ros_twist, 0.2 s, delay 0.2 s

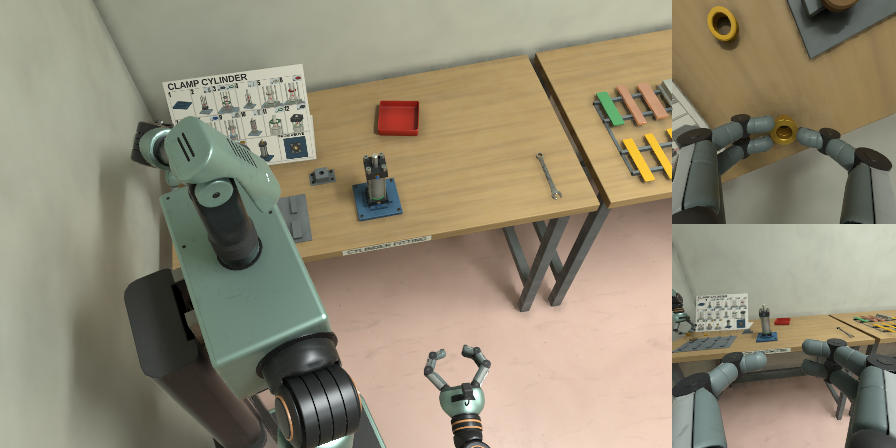R 383 -116 1083, 34 94 -3, 94 -34 0, 34, tips 0 -26 129, 12 25 131, -12 25 131. L -49 722 879, 0 0 -100, -70 -71 0, 22, tips 0 21 129, 12 -17 130, -12 -19 131. Base. Camera 68 -492 2317, 14 53 -84, 92 -39 -9

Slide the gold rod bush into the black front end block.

right_twist: {linear: {x: 0.000, y: 0.000, z: 0.000}, angular: {x: 0.00, y: 0.00, z: 0.00}}
right_gripper: {position: 0.034}
right_thumb: {thumb_x: 0.000, thumb_y: 0.000, thumb_z: 0.000}
right_index: {index_x: 0.000, index_y: 0.000, index_z: 0.000}
right_middle: {middle_x: 0.000, middle_y: 0.000, middle_z: 0.000}
left_twist: {linear: {x: -0.001, y: -0.003, z: 0.021}, angular: {x: 0.00, y: 0.00, z: 0.00}}
left_gripper: {position: 0.007}
left_thumb: {thumb_x: 0.000, thumb_y: 0.000, thumb_z: 0.000}
left_index: {index_x: 0.000, index_y: 0.000, index_z: 0.000}
left_middle: {middle_x: 0.000, middle_y: 0.000, middle_z: 0.000}
cmd_vel: {linear: {x: 0.000, y: 0.000}, angular: {z: 0.00}}
